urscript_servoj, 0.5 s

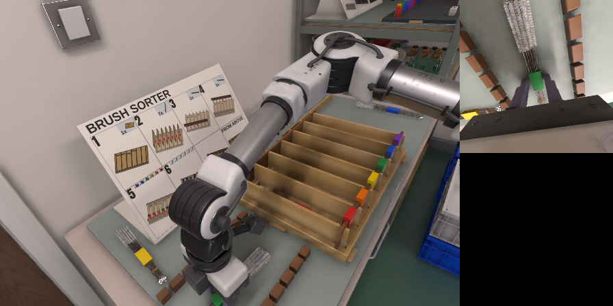R joints 12 102 -103 107 -82 75 8, 613 312 828, 0 0 -100, -100 9 0, 32. Torso joints 596. Base. Camera 404 451 1308, 58 -58 -58, -75 -65 -10
servoj([0.2058, 1.7733, -1.7905, 1.8638, -1.4374, 1.3036, 0.1361])
rq_move(182)
set_torso([0.596])
set_base([0.000, 0.000, 0.0000])

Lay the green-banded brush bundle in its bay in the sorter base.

servoj([0.2083, 1.7806, -1.7824, 1.8654, -1.4286, 1.3091, 0.1377])
rq_move(255)
set_base([0.000, 0.000, -0.0001])
